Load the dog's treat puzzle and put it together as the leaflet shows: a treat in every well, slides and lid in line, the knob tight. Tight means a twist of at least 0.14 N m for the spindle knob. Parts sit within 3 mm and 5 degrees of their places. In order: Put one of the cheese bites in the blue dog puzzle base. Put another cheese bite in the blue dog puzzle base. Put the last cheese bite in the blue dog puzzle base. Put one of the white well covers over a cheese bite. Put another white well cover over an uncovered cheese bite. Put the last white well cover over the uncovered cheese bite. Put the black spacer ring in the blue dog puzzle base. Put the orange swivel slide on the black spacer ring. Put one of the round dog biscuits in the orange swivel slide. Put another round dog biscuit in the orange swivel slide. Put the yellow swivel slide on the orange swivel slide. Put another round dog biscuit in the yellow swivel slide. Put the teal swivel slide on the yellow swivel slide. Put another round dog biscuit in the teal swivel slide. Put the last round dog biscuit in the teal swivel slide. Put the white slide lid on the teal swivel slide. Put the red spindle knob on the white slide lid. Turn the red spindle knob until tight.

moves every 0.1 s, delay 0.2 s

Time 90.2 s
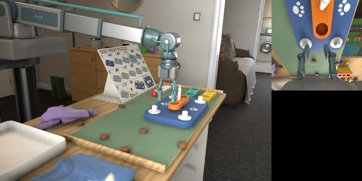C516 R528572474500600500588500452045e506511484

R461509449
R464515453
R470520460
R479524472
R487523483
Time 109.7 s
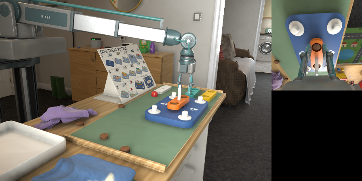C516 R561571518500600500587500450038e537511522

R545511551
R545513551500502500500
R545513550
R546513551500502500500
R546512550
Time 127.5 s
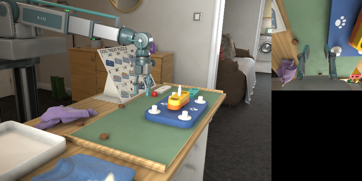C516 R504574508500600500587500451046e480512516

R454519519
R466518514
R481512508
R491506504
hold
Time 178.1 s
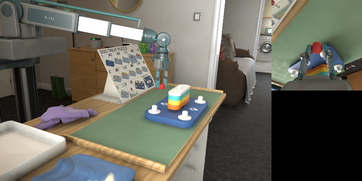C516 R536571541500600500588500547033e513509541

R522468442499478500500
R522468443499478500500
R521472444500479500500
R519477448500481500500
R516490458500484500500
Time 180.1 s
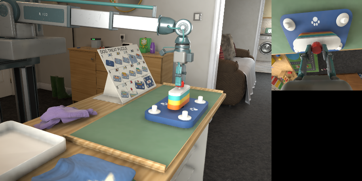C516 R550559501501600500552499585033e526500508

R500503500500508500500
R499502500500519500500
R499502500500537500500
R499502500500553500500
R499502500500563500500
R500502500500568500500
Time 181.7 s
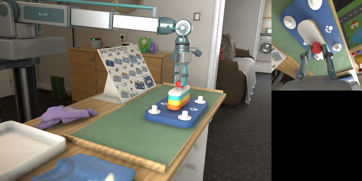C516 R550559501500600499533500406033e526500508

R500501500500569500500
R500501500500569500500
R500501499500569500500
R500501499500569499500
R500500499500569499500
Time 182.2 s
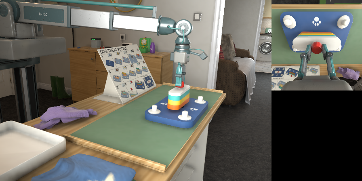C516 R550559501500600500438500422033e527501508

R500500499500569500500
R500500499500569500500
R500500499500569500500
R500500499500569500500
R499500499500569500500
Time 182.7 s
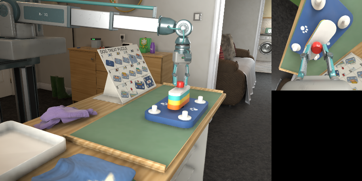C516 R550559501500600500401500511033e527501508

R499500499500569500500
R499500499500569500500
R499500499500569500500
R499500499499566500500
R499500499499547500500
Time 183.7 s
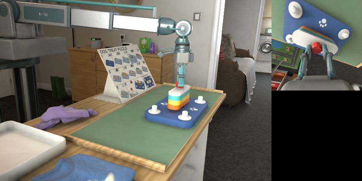C516 R550559501500600500507500600033e526501508

R499500499500500500515
R499500499500500500510
hold
hold
hold
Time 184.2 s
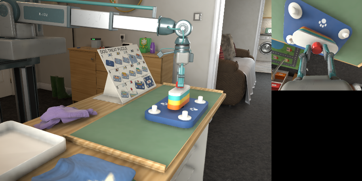C516 R550559501500600500507500600048e526501508

hold
R500500501500495500500
R500500501500487500500
R500500501500473500500
R500500500500457500500
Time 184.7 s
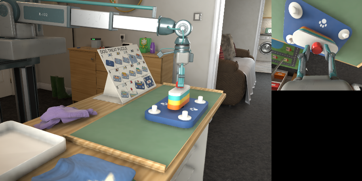C516 R550559501500600500502500600043e526501508

R501500500500444500500
R501500500500438500500
R501500500500435500500
R500500500500434500500
R500500500500434500500
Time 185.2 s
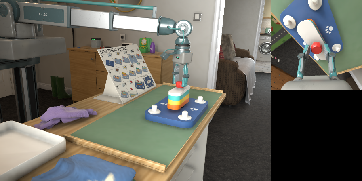C516 R550559501500600500425500566043e526501508

R500500500500434500500
R500500500500434500500
R500500500500434500500
R500500500500434500500
R500500500500434500500
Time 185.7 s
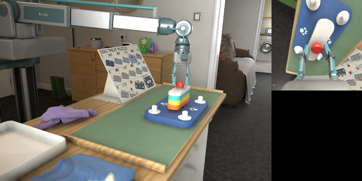C516 R550559501500600500401500486043e527501508

R500500500500434500500
R500500500500434500500
R500500500500434500500
R499500500500434500500
R499500500500434500500
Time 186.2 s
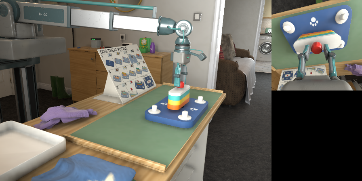C516 R551559501500600500456500410043e526501508

R500500499500434500500
R500500499500434500500
R500500500500434500500
R500500500500434500500
R500500500500434500500
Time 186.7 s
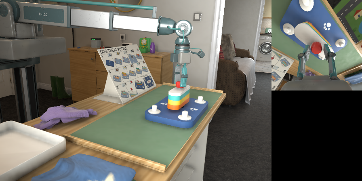C516 R550559501500600500548500413043e526501508

R500500500500446500500
R500500500500467500500
R500499500500485500500
hold
hold
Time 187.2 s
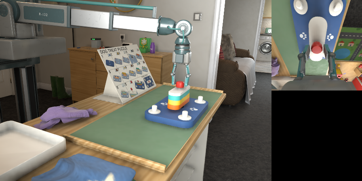C516 R550559501500600500593500462043e526501508

hold
R500500500500500500484
hold
hold
hold
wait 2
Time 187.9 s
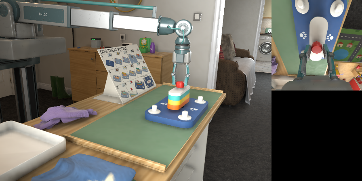C516 R550559501500600500593500463034e526501508

hold
R500500500500500500492
R500501500500502500500
R500502500500508500500
R500502500500518500500
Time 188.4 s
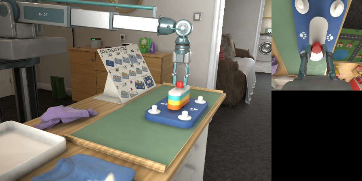C516 R550559501500600500593500462033e526501508

R500502500500535500500
R500502500500550500500
R500502500500561500500
R500502500500565500500
R500502500500566500500
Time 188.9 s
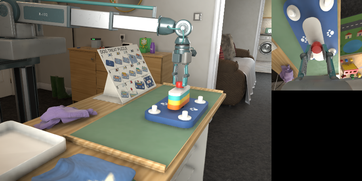C516 R550559501500600500562500422033e526501508

R500502500500567500500
R500502500500567500500
R501502499500567500500
R501502499500567500500
R501502499500567500500
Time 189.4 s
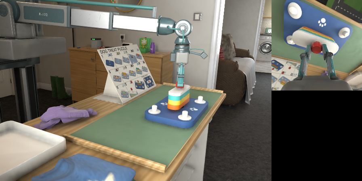C516 R550559501500600500471500404033e526501508

R501502499500567500500
R501502499500566500500
R500502499500566500500
R500502499500567500500
R500502498500567500500
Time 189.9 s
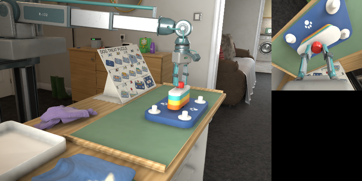C516 R550559501500600500405500469033e526501508

R500501498500567500500
R500501498500567500500
R500501498500567500500
R500501499500567500500
R499501499500566500500
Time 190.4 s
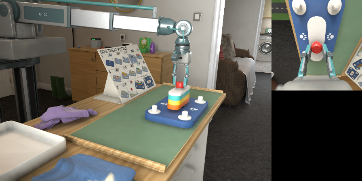C516 R550560501500600500421500561033e526501508

R499501499500566500500
R499501499500563500500
R499501499500546500500
hold
hold
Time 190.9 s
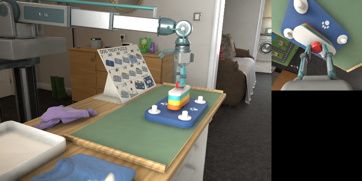C516 R550560501500600500498500600033e526501508

hold
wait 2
R499501499500501500514
R499501499500501500510
hold
hold
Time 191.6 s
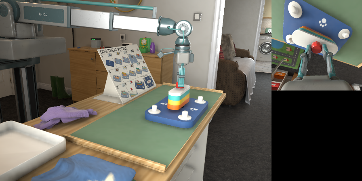C516 R550560501500600500506500600033e526501508

R500500500
hold
R500500500500495500500
R500500500500488500500
R500500500500474500500
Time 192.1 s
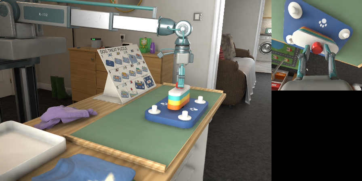C516 R550560501500600500504500600043e526501508

R500500500500457500500
R500500500500444500500
R500500500500437500500
R500500500500435500500
R500500500500434500500
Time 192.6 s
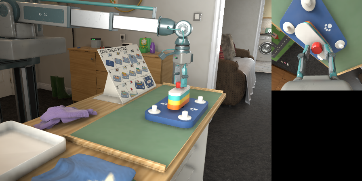C516 R550560501500600500439500580043e526501508

R500500501500434500500
R500500501500434500500
R500500500500434500500
R500500500500434500500
R500500500500434500500
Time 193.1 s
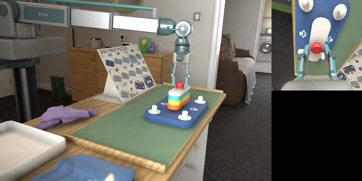C516 R550560501500600500400500505043e526501508

R500500500500434500500
R500500500500434500500
R500500500500434500500
R500500500500434500500
R500500500500434500500
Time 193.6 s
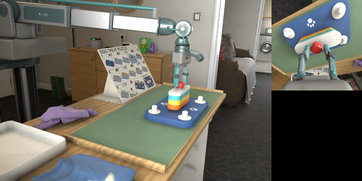C516 R550560501500600500447500415043e526501508

R500500500500434500500
R499500499500434500500
R500500499500434500500
R500500500500434500500
R500500500500434500500
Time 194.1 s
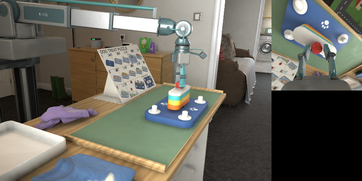C516 R550560501500600500531500405043e526501508

R500500500500434500500
R500499500500446500500
R500499500500466500500
hold
hold
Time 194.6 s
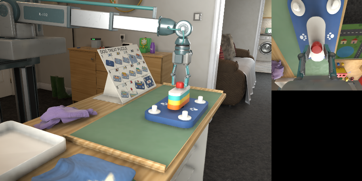C516 R550560501500600500591500459043e526501508

hold
hold
R500500500500500500484
hold
hold
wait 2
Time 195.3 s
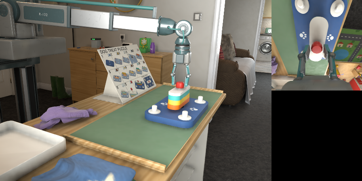C516 R550560501500600500593500463038e526501508

hold
R500501500500502500491
R500502500500508500500
R500503500500518500500
R500503500500535500500
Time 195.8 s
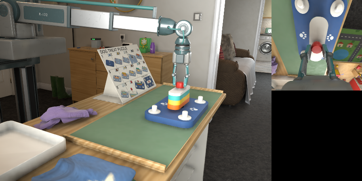C516 R550560501500600500592500462033e526501508

R500503500500551500500
R500503500500561500500
R500503500500565500500
R500503500500566500500
R500502500500566500500
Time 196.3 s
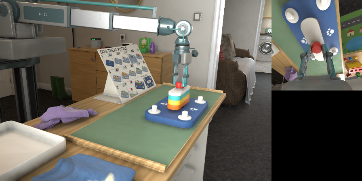C516 R550560501500600500554500416033e526501508

R501502500500567500500
R501502500500567500500
R501502500500567500500
R501502500500567500500
R501502499500567500500
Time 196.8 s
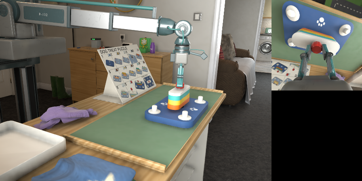C516 R550560501500600500462500408033e526501508

R501502499500566500500
R501502499500566500500
R501502499500567500500
R500502499500567500500
R500502499500567500500
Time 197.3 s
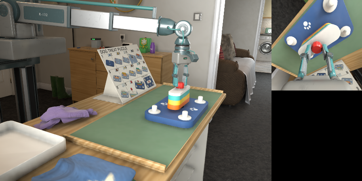C516 R550560501500600500402500478033e526501508

R500502499500567500500
R500502498500567500500
R500502498500567500500
R499502498500566500500
R499501499500566500500
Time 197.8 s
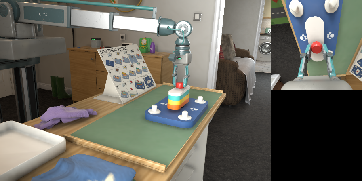C516 R550560501500600500427500568033e527501508

R499501499500563500500
R499501499500546500500
hold
hold
R499501499500503500500
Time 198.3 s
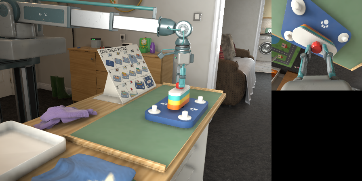C516 R550560501500600500502500600033e526501508

hold
hold
hold
R499501499500500500514
R499501499500500500510
hold
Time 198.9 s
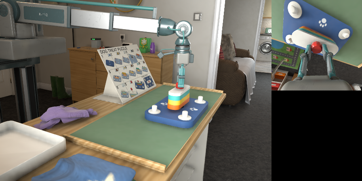C516 R550560501500600500506500600033e527501508

hold
hold
hold
R500500500500496500500
R500500500500488500500
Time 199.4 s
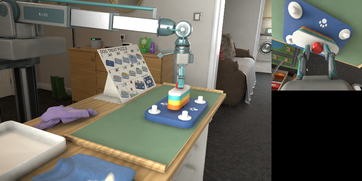C516 R550560501500600500506500600043e526502508

R500500500500473500500
R500500500500455500500
R500500500500441500500
R500500500500434500500
R500500500500432500500
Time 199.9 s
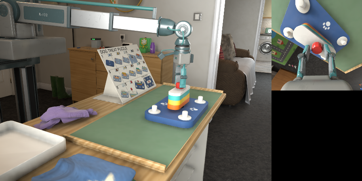C516 R550560501500600500462500593043e526502508

R500500500500431500500
R500500500500431500500
R500500500500431500500
R500500500500431500500
R500500500500430500500
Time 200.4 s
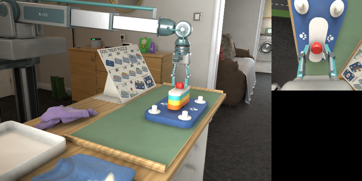C516 R550560501500600500402500518043e526502508

R500500500500430500500
R500500500500430500500
R500500500500431500500
R500500500500431500500
R500500500500431500500
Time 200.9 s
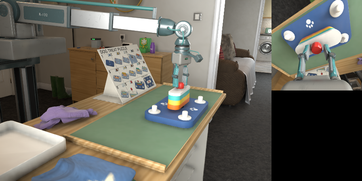C516 R550560501500600500433500426043e526502508

R500500500500430500500
R500500500500430500500
R500500500500431500500
R500500500500431500500
R500501500500431500500
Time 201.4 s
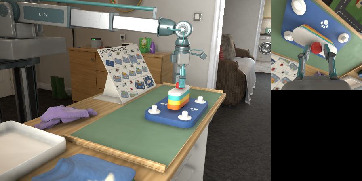C516 R550560501500600500528500404043e526502508

R500501500500430500500
R500500500500430500500
R500500500500430499500
R500499500500431499500
R500499500500443500500
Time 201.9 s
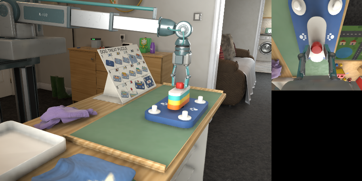C516 R550560501500600500596500473043e526502508

R500499500500465500500
R500500500500484500500
hold
hold
hold
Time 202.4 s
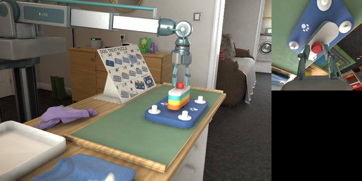C516 R550560501500600500597500524043e526502508

R500500500500500500484
hold
hold
hold
hold
hold
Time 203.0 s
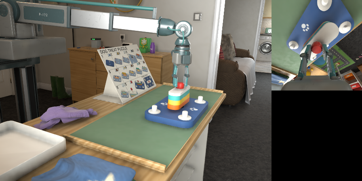C516 R550560501500600500597500525034e526502508

R500500500500502500491
R500501500500508500500
R500502500500518500500
R500502500500535500500
R499502500500550500500
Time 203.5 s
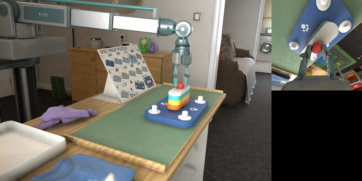C516 R550560501500600500599500516033e526502508

R500502500500560500500
R500502500500564500500
R500502500500565500500
R500502500500565500500
R501502500500565500500
